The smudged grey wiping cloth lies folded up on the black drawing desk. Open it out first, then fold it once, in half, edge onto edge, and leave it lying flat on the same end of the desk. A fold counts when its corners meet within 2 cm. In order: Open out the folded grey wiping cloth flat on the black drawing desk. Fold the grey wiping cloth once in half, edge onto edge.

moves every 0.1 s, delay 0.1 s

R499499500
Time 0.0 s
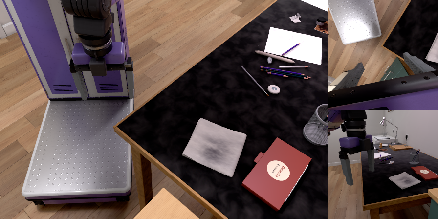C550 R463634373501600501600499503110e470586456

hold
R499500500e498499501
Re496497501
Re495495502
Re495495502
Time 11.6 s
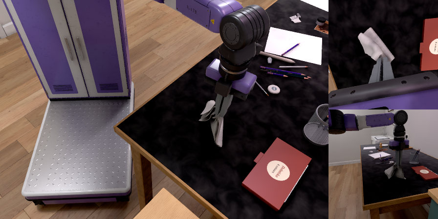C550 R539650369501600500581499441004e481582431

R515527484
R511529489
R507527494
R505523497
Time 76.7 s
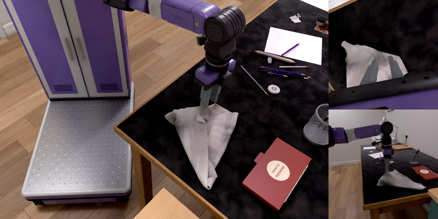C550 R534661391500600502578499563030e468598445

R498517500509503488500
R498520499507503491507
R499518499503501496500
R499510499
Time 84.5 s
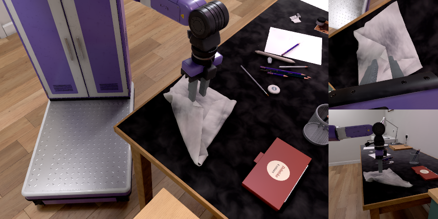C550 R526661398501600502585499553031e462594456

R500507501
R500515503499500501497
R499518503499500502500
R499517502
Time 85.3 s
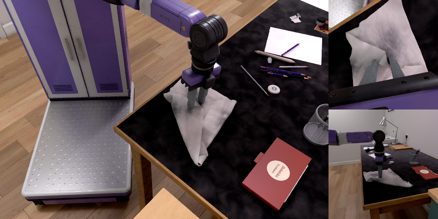C550 R526672399499600501585501553032e461598454

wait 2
R499499500
R499500500
hold
R500500500
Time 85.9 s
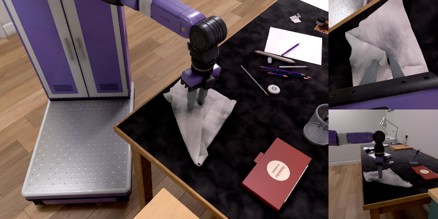C550 R526673399499600501585501553032e461598454

hold
R499500500
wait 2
R500499501500500500492
R500498501499500500490
R500498502499500500490
R500499502500500500490
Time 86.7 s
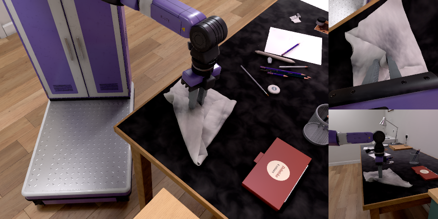C550 R526673399499600500585501553022e461598454

R501499501500500500490
R501498501500500500490
R501498501500500500494
R500498501500500500494
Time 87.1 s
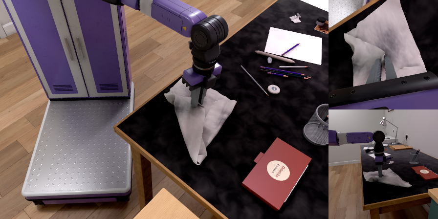C550 R527672400499600500585501553012e461598454

R500498501500500500494
R500499500500500500495
R499499500
hold
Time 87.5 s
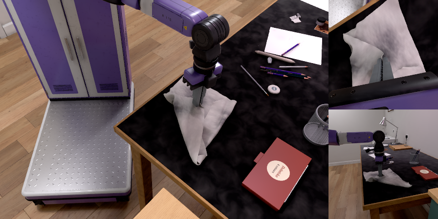C550 R528672400498600500585501553003e461598454

hold
hold
R498491499501501499500
R496482499501503498500
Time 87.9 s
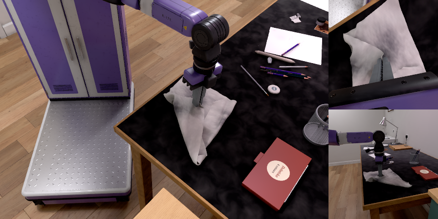C550 R527672400498600500585501553003e461598454

R493477500501506499500
R491475499500507499500
R486474495500508500500
R483476493500508500500
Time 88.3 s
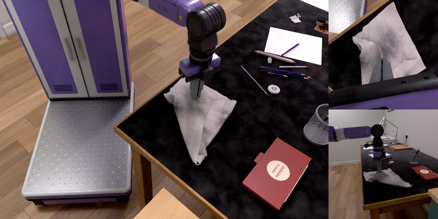C550 R524662399501600501589499545003e461594457

R488485495500506500500
hold
hold
R499499500
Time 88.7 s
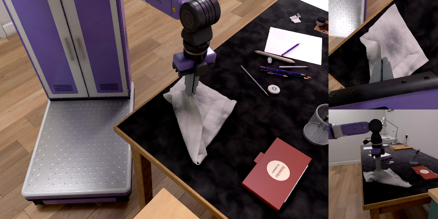C550 R520657398501600501592499539003e460591460

hold
R498498500
R493490498500502500500
R485481494500505500500
R475479492500508500500
R467483491500510500500
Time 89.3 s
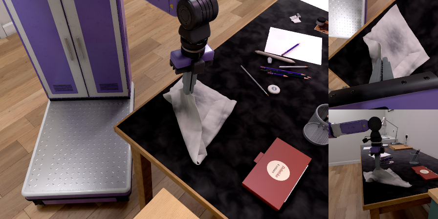C550 R517654396501600501594499535003e460590461

R461492489500511501500
R458501488500511501500
R458509488500511501500
R462514490500510500500
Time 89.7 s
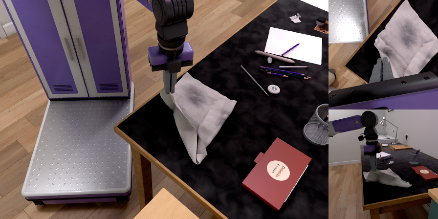C550 R503650393501600501598499522003e456590465

R468520491500508500500
R472526491499507501500
R475527491499506501500
R477523494500504500500
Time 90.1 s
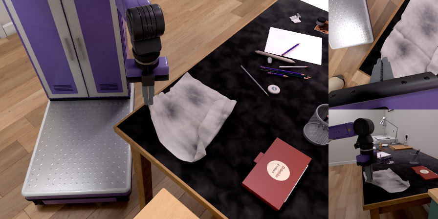C550 R488657388501600501600499508003e451596466

R481519496500503500500
R484516497500502500500
R490510498
R496503499
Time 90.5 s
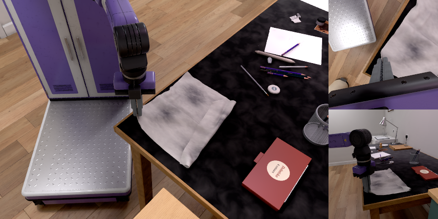C550 R478669386501600501600499502003e446601466

hold
hold
R499499500500500500519
R497499500
R494502500
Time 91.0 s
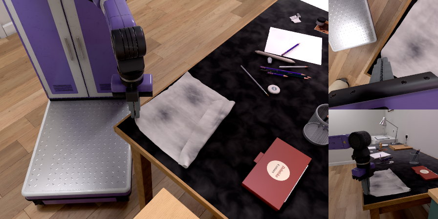C550 R477670386501600501600499502003e446602466

R491504499
R488503499
R486502500
R485501500
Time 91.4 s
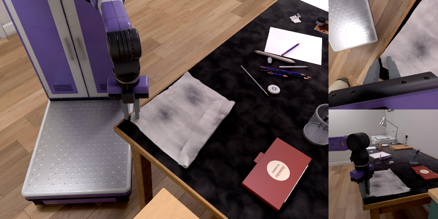C550 R474671385501600501600499502022e444603466

R485499499
R489491498
R496482499500501500500
R504475501500503500500
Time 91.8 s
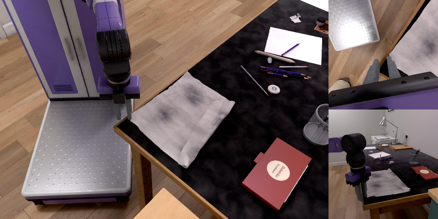C550 R468670385501600501600499502022e442604467

R512472502500505500500
R524476504500506500500
R534483505500507500500
R540486505500507500500
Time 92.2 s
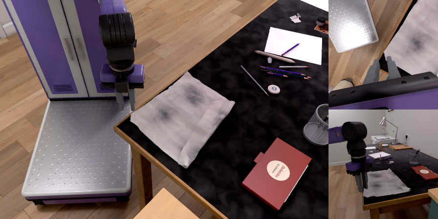C550 R474660386501600500600499495022e447598468

R542487505500507500500
R543490506500507500500
R544492506500507500500
R546493505500508499500
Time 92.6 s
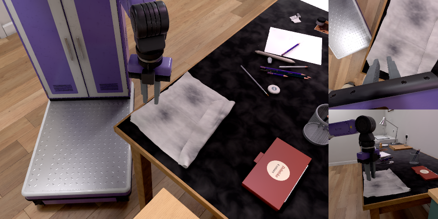C550 R492655388501600501599500484022e455591465

R547494506500510499500
R545497507500511499500
R543500507500512499500e514493488
R540504506499511499500e511506484
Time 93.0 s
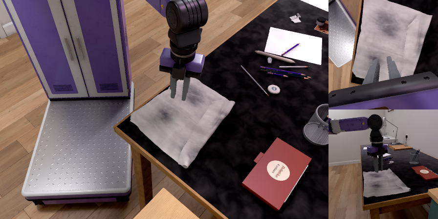C550 R513653390500600500595500470022e464584460

R537508505500510499500e510510482
R534510505500509499500
R533510504500509498500
R529510505500508498500
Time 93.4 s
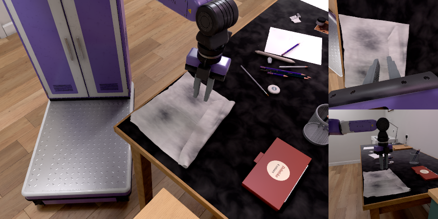C550 R529656392500600500589500455022e469586453

R524509505500507499500
R514505503
R504501501
hold
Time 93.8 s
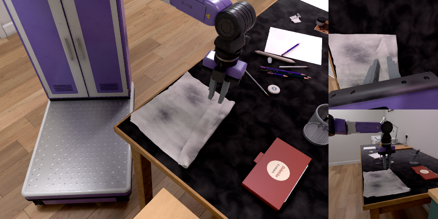C550 R540660394500600499585499447022e473584447

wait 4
R499499500
hold
hold
R498507497500500500505
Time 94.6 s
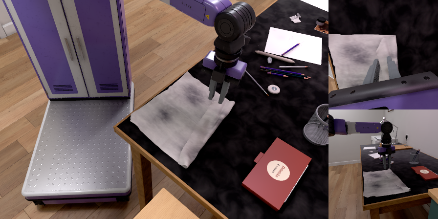C550 R540661394501600499585499447022e473585447

R497515495
R497518496
R498518498500500499497
R498516498
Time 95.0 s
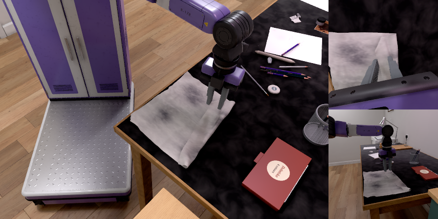C550 R539666392501600499585499447027e473587445

R499511499
R499505500500500500500
R499501500
hold
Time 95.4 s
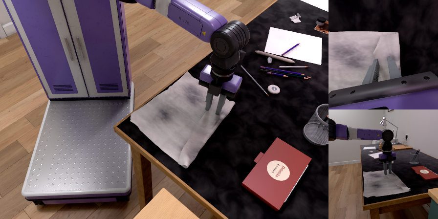C550 R539672392501600500585499447024e472590444

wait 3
R499499500
R499500500
R499501500
R499501500
R499501500
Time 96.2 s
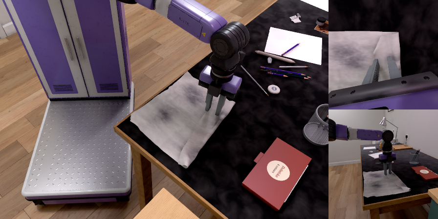C550 R539672392501600499585499447024e472590444

hold
R499501500
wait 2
R500501500500500500494
R500501499500500500490
R501501499500500500490
R501501499500500500491
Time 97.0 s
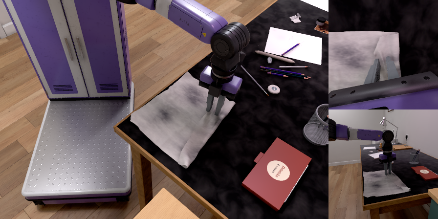C550 R539673392501600500585499447018e472590444

R501501499
R501501498500500499493
R501501498
R501501498500500500495
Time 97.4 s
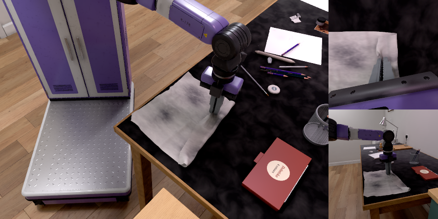C550 R540673391502600500585499447004e473590443

hold
hold
hold
R501494499
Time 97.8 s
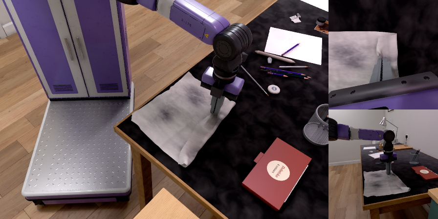C550 R540673391501600500585499447002e473590442

R503487499
R505480498500501500500
R506476497500503500500
R510476496500504500500
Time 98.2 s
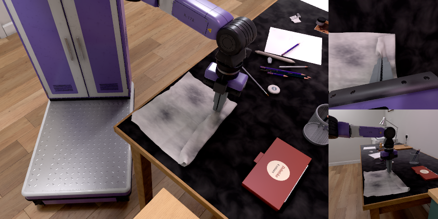C550 R542667390501600500584499446002e474588442

R514477495500505500500
R517481493500506499500
R518487491500506499500
R512493493
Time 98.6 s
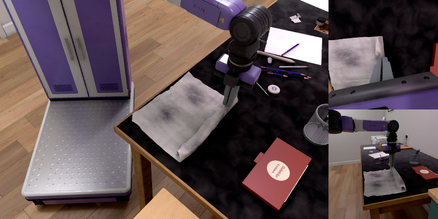C550 R548659388502600500580499440002e479582438

hold
hold
R499498501
hold
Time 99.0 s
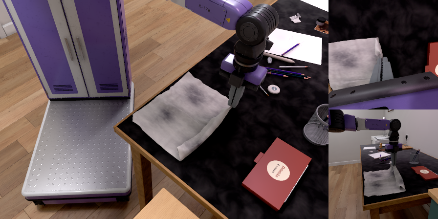C550 R551657386502600500579498438002e481580435

hold
hold
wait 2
R497491504500501500500e498503503
R494483507500502500500e495505508
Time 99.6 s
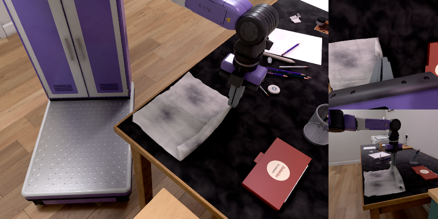C550 R551657387502600500579498438002e481580435

R492479508500503500500e496501510
R493480508e497495510
R496487505
R498495502500501501500
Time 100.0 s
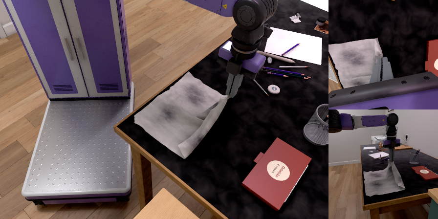C550 R548649390502600500577498436002e479580439

hold
hold
R499499500
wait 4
R506505494
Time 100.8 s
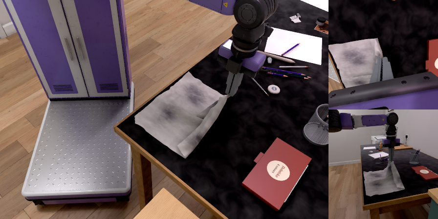C550 R548649390501600500576499435002e479580440

R514513488
R518521486500502499500
R519526488500503499500
R518528489500504499500
